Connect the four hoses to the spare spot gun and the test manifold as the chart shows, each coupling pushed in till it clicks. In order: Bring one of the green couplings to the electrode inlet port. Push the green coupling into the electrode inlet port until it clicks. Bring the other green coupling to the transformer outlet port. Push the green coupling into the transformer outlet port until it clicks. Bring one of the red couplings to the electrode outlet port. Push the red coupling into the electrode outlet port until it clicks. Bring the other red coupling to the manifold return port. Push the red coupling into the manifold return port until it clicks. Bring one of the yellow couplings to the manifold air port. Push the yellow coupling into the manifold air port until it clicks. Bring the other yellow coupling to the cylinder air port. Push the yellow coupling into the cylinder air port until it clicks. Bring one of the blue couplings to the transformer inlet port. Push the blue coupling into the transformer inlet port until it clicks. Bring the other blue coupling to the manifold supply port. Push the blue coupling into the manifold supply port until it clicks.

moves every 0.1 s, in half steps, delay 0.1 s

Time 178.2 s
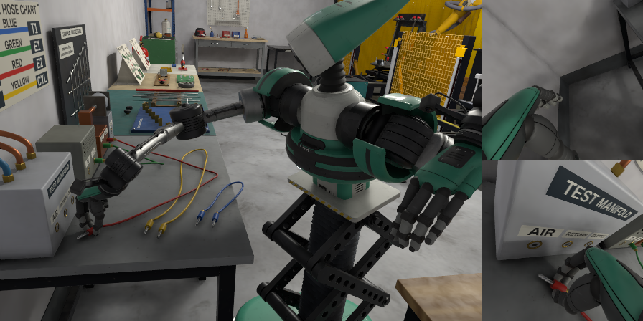C522 R412625438496600497416498555011t515532624i523558625m506558625r491541558l479540552e462574507 L572570368500600500585500552096t515512623i521394624m504394625r487393622l472396602e652578400

R499488501
R500480500
R500476500r500501499l500501499
R500476500
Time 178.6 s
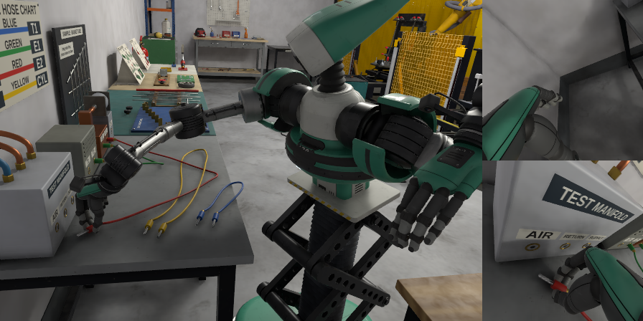C522 R412623438496600497416498555011t515532624i523557626m506558625r490542557l479541551e462573507 L572570368500600500585500552096t515512623i521394624m504394625r487393622l472396602e652578400

R500486500
hold
hold
R503494503497506497500
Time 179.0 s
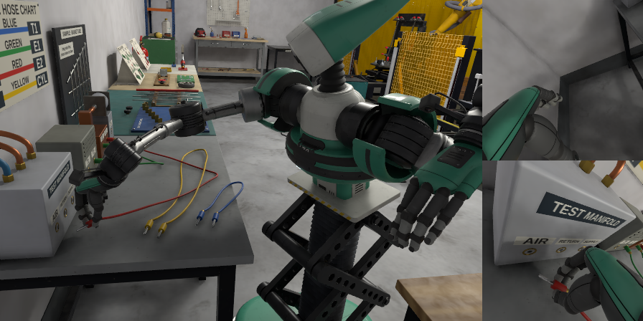C522 R412620438496600497416498555011t515532624i523557626m506558625r490542556l478542551e462572507 L572570368500600500585500552096t515512623i521394624m504394625r487393622l472396602e652578400

R505488506496512496500
R508484509492518494500
R509482510489522494500
R508484512489524494500
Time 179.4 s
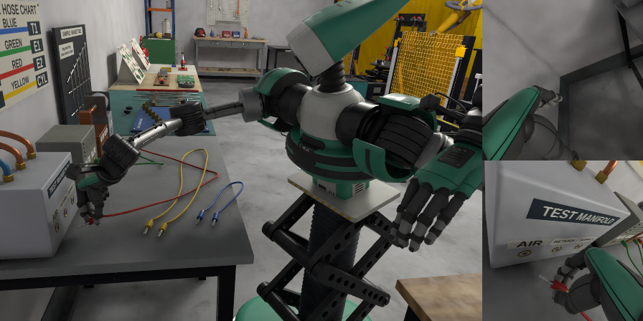C522 R413618439498600494421502561011t515532624i523557626m506558625r490542556l478542551e462571507 L572570368500600500585500552096t515512623i521394624m504394625r487393622l472396602e652578400

R506488510489526494500
R505494509489526491500
R505498509489524491500
R505500509489524494500
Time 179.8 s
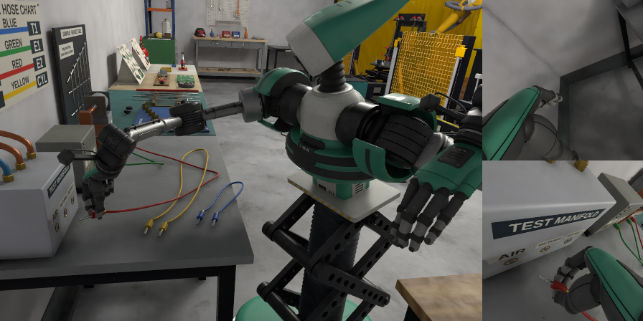C522 R415615441502599486434512574011t515532624i523557626m506558625r490542556l478542551e461572508 L572570368500600500585500552096t515512623i521394624m504394625r487393622l472396602e652578400

R505500509489526494500e498500507
R505500509488526492500
R504500507488524492500
R504500507489524491500
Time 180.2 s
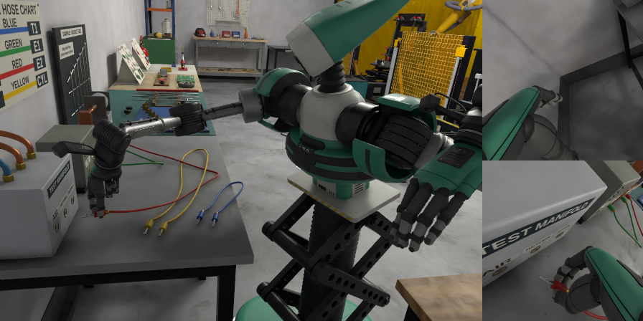C522 R416615442503597476450522584011t515532624i523557626m506558625r490542556l478542551e461573509 L572571368500600500585500552096t515512623i521394624m504394625r487393622l472396602e652578400

R504500507489524491500
R504498504488524492500
R502498506489526494500
R504500507491524492500
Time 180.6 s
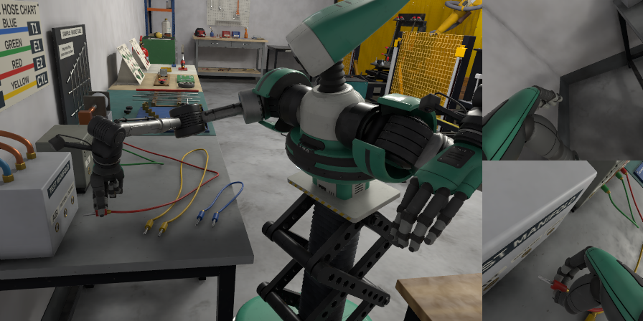C522 R417615443504594467468532589010t514532624i523557625m506558625r490542556l478542551e461574510 L572570368500600500585500552096t515512623i521394624m504394625r487393622l472396602e652578400

R502500506492520494500
R500500503493516495500
R501500501495512497500
hold
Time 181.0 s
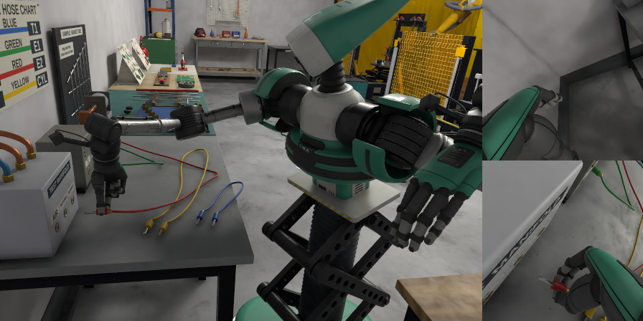C522 R417615444502592461483539591010t514532624i523557625m506558625r490542556l478542551e462576511 L572570368500600500585500552096t515512623i521394624m504394625r487393622l472396602e652578400

hold
R500500500
hold
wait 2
Rt505520493m500489494r500501500
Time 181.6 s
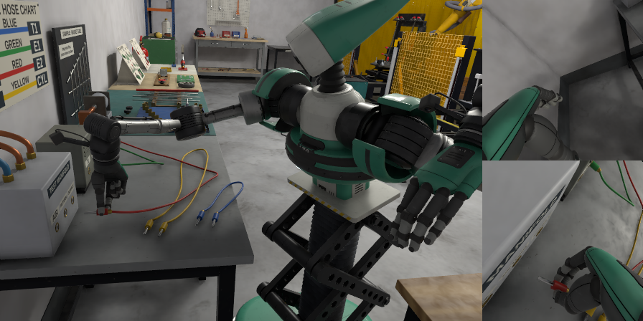C522 R417615444502591460486540590010t514532624i523557625m506558625r490542556l478542551e462576512 L572570368500600500585500552096t515512623i521394624m504394625r487393622l472396602e652578400

hold
hold
hold
hold
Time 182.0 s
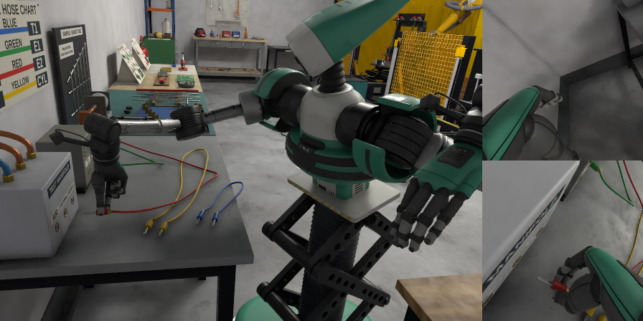C522 R417615444502591460486540590010t515532624i523557625m507558625r490543556l478542551e462576512 L572570368500600500585500552096t515512623i521394624m504394625r487393622l472396602e652578400

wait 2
R492498499499502499500
R486498499499504499500
R483500499500506497500
R483500499501506499500
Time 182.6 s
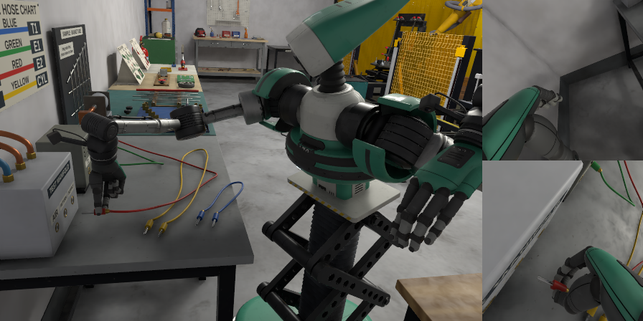C522 R415615444502591459487541590010t515532624i523557625m508558625r490543556l478542551e462576511 L572570368500600500585500552096t515512623i521394624m504394625r487393622l472396602e652578400

R482498497501506499500
R482498497499506499500
R482498497499506499500
R482496497
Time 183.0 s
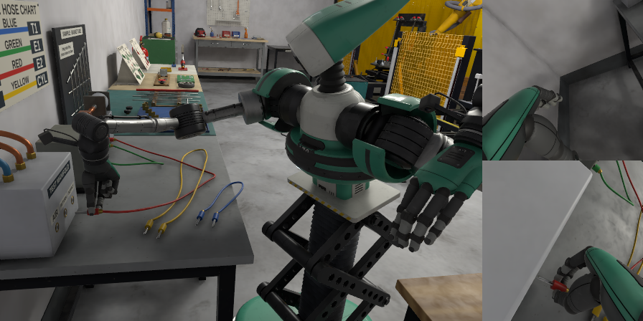C522 R411615443502591459492541591010t515532624i523557625m508558625r490543556l478542551e462574507 L572570368500600500585500552096t515512623i521394624m504394625r487393622l472396602e652578400

R483496496501504499500
R486500496501506499500
R490500498
hold
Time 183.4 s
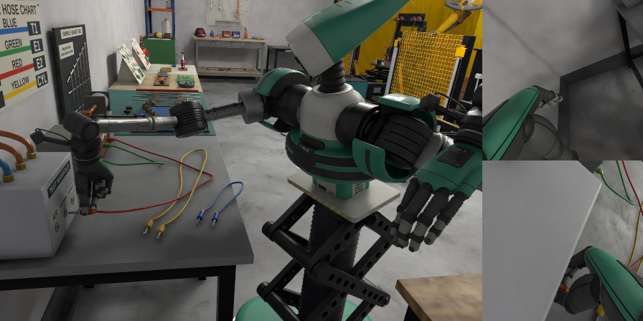C522 R408615443502591460495540591010t515532624i523557625m508558625r490543556l478542551e463571502 L572570368500600500585500552096t515512623i521394624m504394625r487393622l472396602e652578400

hold
hold
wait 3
Rt505521493i499491496m498490495
hold
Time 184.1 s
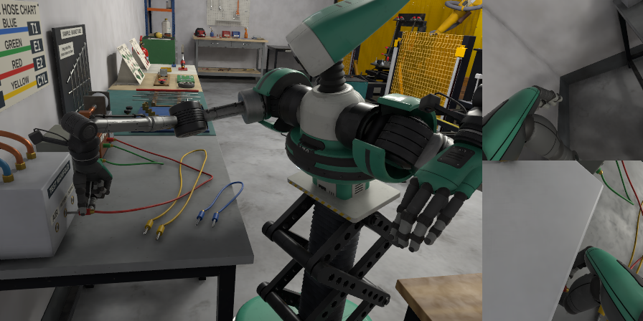C522 R407615442501592460496540591010t515532624i523557625m508558625r490543556l478542551e463571502 L572570368500600500585500552096t515512623i521394624m504394625r487393622l472396602e652578400

hold
hold
hold
hold
hold
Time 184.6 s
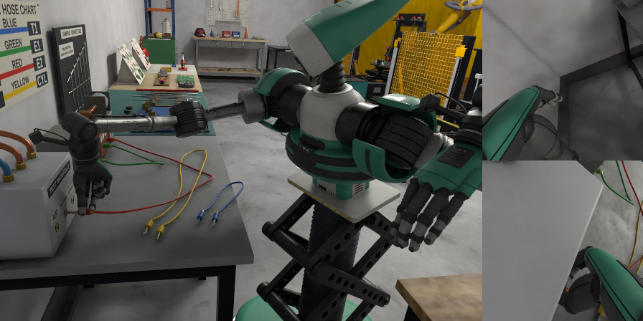C522 R407615442501592460496540591011t516532624i524557625m506558625r490543556l478542551e463571502 L572570368500600500585500552096t515512623i521394624m504394625r487393622l472396602e652578400

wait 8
Rt502521493i498491497m499491496
hold
hold
hold
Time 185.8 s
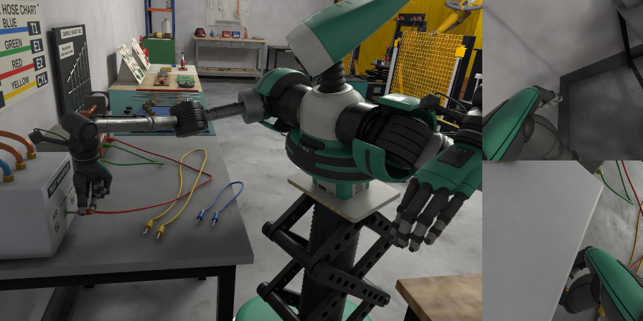C522 R407615442501592460496540591011t516532624i524557625m506558625r490543556l478542551e463571502 L572570368500600500585500552096t515512623i521394624m504394625r487393622l472396602e652578400

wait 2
R499500501
R497500500
R497498500
R494498500
R493498501
